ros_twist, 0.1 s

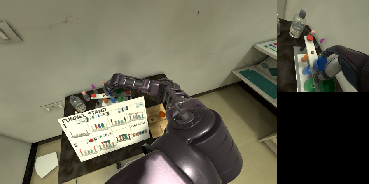R 570 -219 148, 2 -1 -100, 99 10 2, 54, tips 13 6 105, 20 73 105, 5 73 106, -8 34 52, -18 33 47. Base. Head -42 52. Camera 106 -53 741, 45 -41 -79, -68 -74 0

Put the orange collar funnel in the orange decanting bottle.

twist: {linear: {x: -0.001, y: -0.002, z: 0.031}, angular: {x: 0.00, y: 0.00, z: 0.00}}
gripper: {position: 0.055}
thumb: {thumb_x: 0.000, thumb_y: 0.000, thumb_z: 0.000}
index: {index_x: 0.000, index_y: 0.000, index_z: 0.000}
middle: {middle_x: 0.000, middle_y: 0.000, middle_z: 0.000}
ring: {ring_x: 0.001, ring_y: 0.000, ring_z: 0.011}
little: {little_x: 0.009, little_y: -0.010, little_z: 0.015}
cmd_vel: {linear: {x: 0.000, y: 0.000}, angular: {z: 0.00}}
head: {pan: 0.00, tilt: 0.00}
